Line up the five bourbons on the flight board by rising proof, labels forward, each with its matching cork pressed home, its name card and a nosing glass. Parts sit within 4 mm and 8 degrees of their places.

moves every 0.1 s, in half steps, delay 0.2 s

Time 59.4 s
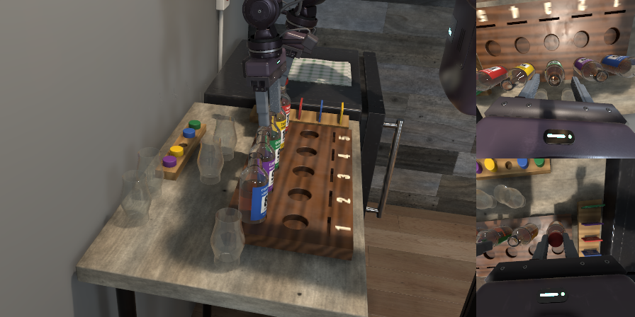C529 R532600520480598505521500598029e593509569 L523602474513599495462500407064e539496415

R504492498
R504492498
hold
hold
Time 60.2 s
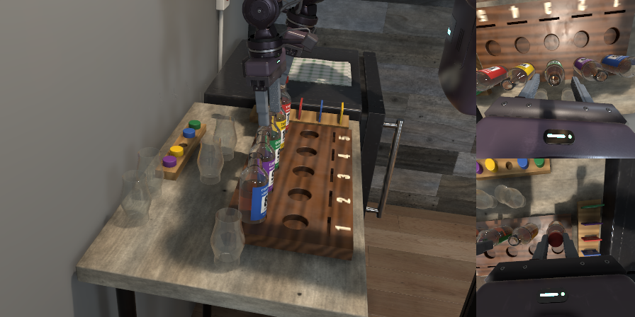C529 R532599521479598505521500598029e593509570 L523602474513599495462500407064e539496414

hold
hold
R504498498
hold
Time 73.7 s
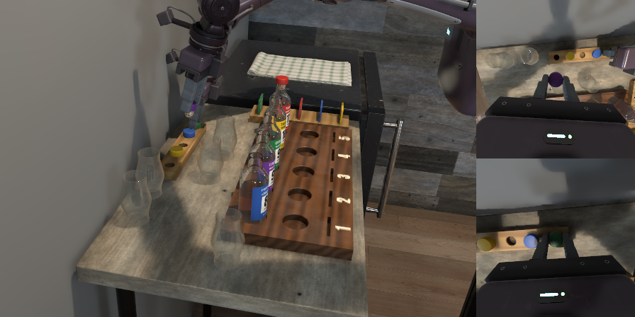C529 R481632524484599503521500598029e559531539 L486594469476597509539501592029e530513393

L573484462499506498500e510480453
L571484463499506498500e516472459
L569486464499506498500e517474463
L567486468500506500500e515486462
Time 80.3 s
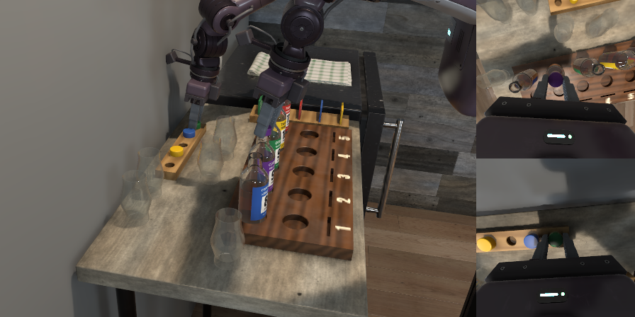C529 R481632524484599503521500598029e559531539 L518599452478597512548500588029e535510374

L502500499500500500515
L502500499500500500509
hold
hold
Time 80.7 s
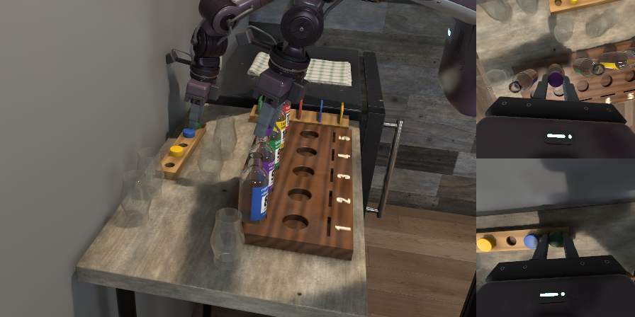C529 R481632524484599503521500598029e559531539 L518599452479597512548499588029e535510373

L502500499
hold
hold
hold
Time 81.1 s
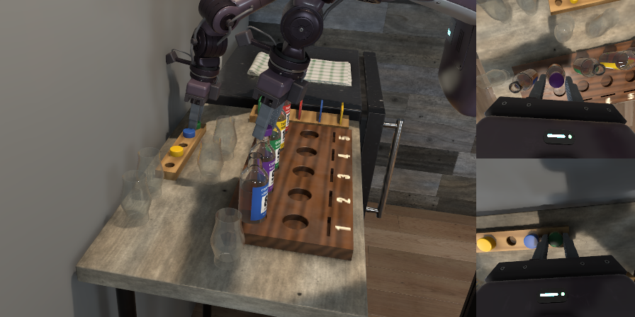C529 R481632524484599503521500598029e558531539 L518599452478597512548500588038e535510374

hold
hold
hold
hold
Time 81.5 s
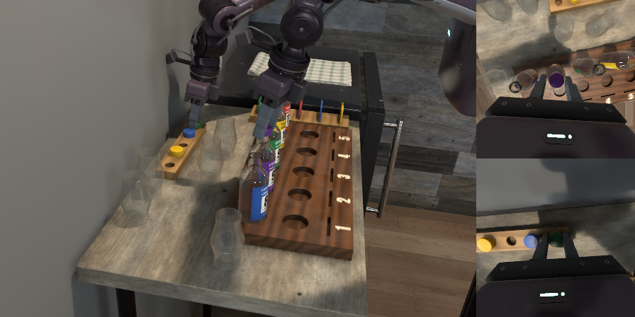C529 R481632524484599503521500598029e558531539 L518599452478597512548500588038e535510374

L502496499
L502490499
L504480498
L504468500
L504468500e507480501
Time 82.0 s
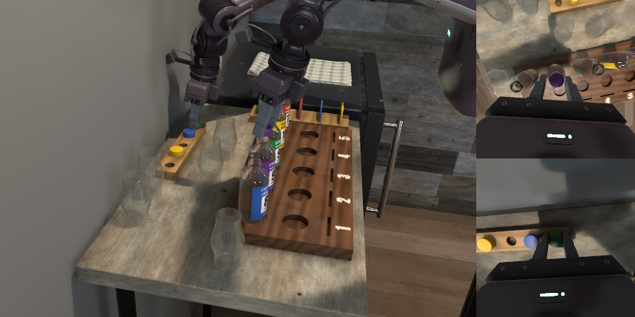C529 R481632524484599503521500598029e559531539 L518597452478597512548500588038e535509373

L504476498
L502486499
hold
hold
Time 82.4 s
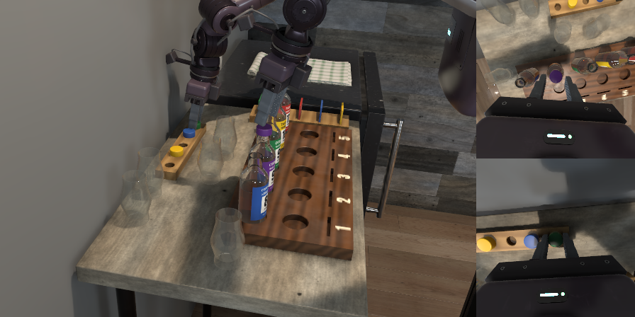C529 R481632524484599503521500598029e558531539 L518592452478597512548500588038e537506373

hold
R504492498 L502498495498500501528
R504484498 L500498487
R504472500 L496496473499500498500
R504462498 L491494458498500496500
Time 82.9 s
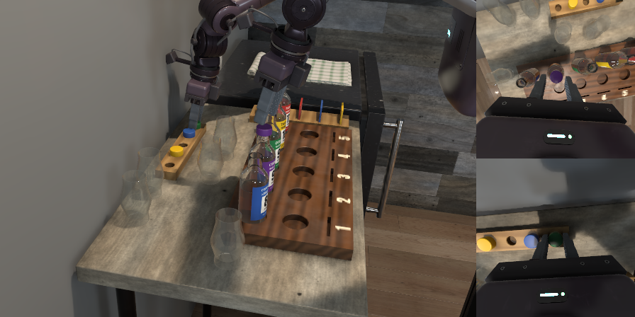C529 R481631523484599503521500598029e559530539 L518592451478597511548501588038e537506372

R505452496500498500500e501470497 L486494440497500495500
R507442492500496500500 L482494426496500493500e528494448
R512428483500492500500 L480492418496498493500e535486448
R518418478500488500500 L480490414496498493500e535496448
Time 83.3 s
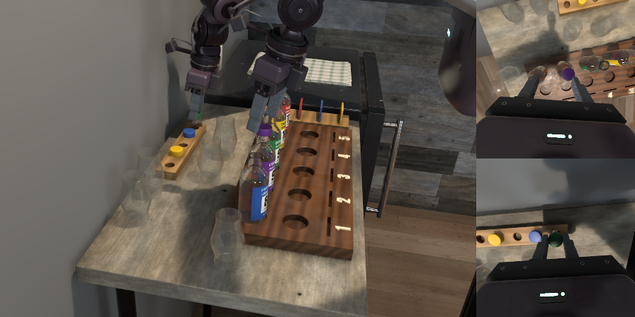C529 R481622523483599503520500598029e560523541 L515591441482598510548500588066e542506361

R522418472500486500500 L478494415496500491500
R527426464502486499500 L475498417494500492500
R537436453502486499500 L476500418495498494500
R544446445499484498500 L476500418495498494500
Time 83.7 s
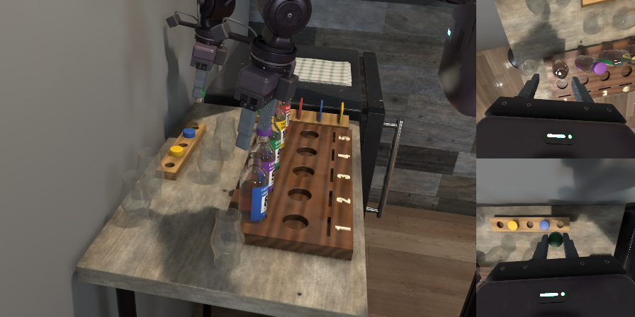C529 R486603516483598502509499600029e564513544 L509589420489599507548500588066e549507350

R553460441499484498500 L476502418494498492500e516508479
R559474438499486498500 L475506421494498492500e513504485
R557482439500488500500 L474506424495498494500e508506489
R555484440500488500500 L474502433496500495500e504504494
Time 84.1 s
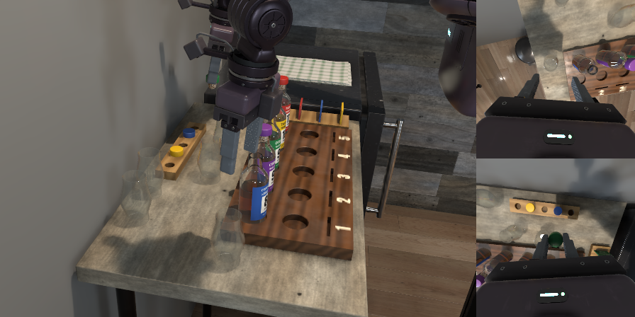C529 R497594503483599500498499600029e567507546 L503591401495600503546500589066e554510343

R558486436499486498500 L479500443496500495500e502502499
R561486434499486498500e499488489 L487500455497498495500e499502503
R561484439500486500500e498486487 L492498470
R557484443498488501500e496486487 L497498484497500499500
